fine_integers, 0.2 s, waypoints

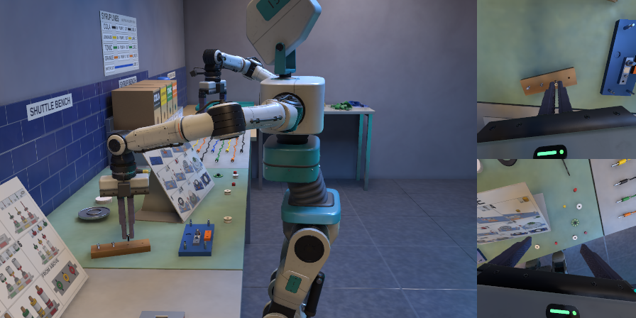R 371 -180 258, 0 0 -100, -35 -94 0, 128. L 461 494 54, 0 0 -100, -93 -37 0, 8. Base. Camera -58 1610 565, 17 -95 -24, -98 -18 -1
37074,-17967,25823,-30900,5532,27,12800,46116,49388,5402,-25957,17697,-26,780,0,0,0

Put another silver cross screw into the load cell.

37051,-17966,25834,-30899,5532,20,12800,43809,48784,7302,-25801,17923,-27,0,-11,-4,1
